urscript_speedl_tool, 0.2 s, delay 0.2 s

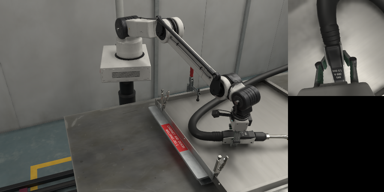R 367 752 906, 2 97 24, 3 -24 97, 42. Base. Camera 840, -1 51 86, 100 1 0

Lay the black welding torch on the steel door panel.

speedl(in_tool([0.002, -0.006, 0.010, 0.00, 0.00, 0.00]), a=5)
rq_move(189)
set_base([0.000, 0.000, 0.00])
